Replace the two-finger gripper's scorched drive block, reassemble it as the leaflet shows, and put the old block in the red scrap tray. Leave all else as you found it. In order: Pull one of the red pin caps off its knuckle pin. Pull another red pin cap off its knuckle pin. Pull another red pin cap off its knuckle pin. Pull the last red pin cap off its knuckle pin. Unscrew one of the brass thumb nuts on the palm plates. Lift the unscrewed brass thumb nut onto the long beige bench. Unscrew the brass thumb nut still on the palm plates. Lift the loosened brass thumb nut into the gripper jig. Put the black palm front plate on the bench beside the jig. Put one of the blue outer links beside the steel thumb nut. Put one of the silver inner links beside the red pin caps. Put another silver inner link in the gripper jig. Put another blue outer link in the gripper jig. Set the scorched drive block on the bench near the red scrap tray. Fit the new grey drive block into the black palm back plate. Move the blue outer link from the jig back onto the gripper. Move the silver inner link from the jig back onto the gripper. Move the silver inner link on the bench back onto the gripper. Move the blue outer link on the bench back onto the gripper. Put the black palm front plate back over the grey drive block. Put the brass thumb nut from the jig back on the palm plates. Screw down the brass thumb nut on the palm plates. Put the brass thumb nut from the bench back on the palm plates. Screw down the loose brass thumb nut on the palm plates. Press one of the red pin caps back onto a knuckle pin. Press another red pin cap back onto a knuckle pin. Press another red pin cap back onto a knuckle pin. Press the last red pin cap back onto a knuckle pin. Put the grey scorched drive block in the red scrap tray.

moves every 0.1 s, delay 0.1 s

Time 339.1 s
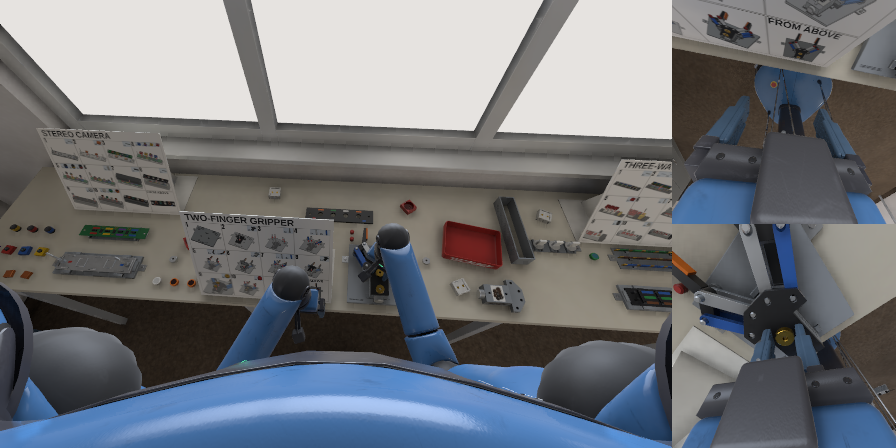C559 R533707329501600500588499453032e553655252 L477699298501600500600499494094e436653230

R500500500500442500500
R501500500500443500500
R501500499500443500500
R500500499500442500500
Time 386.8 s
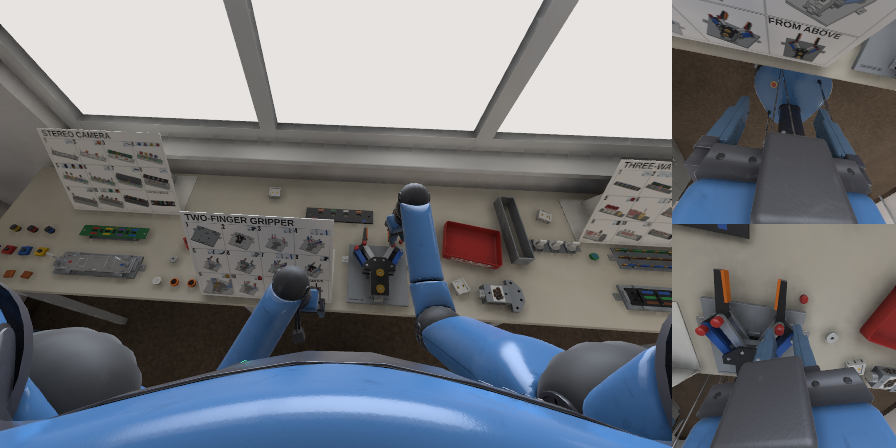C559 R550703358501600501596499527026e553649277 L477699298501600500600499494094e436653230

R515500514499517500500
R514504513500516500500
R511507511501512500500
R507511507501509500500
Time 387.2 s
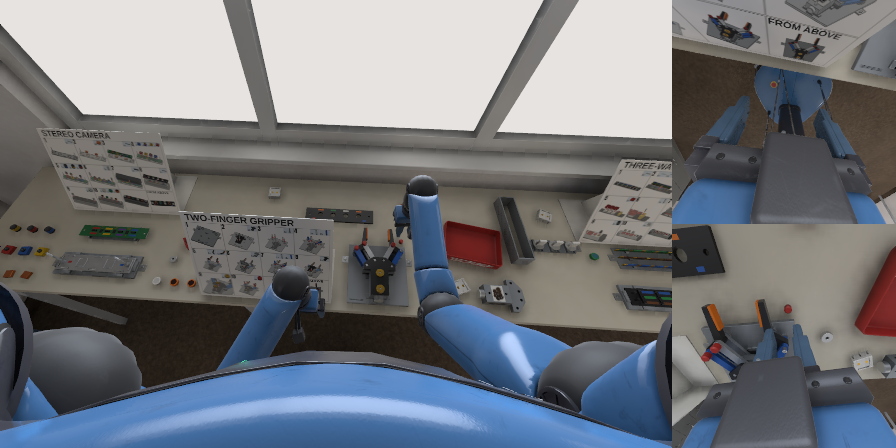C559 R556704363501600500600499503026e555647283 L477699298501600500600499494094e436653230

R504514504500506500500
R502519501500503500500
R501523501
R500519500
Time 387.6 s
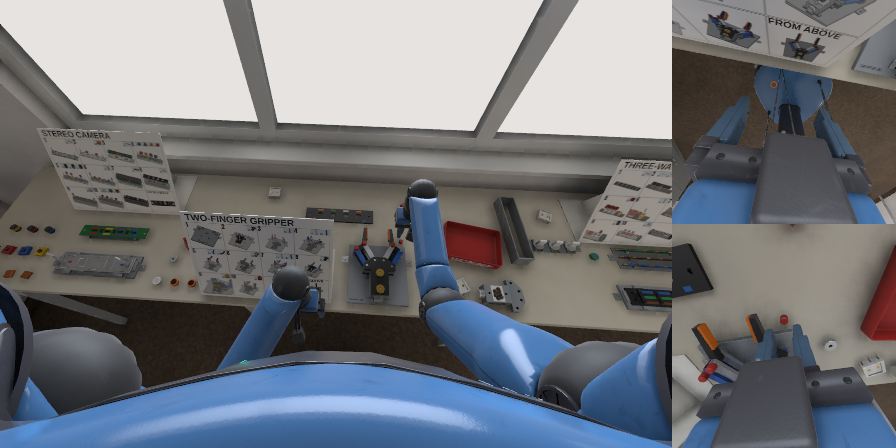C559 R557711365501600500600499495026e555646286 L477699298501600500600499494094e436653230

R499512500
R499505499
hold
hold
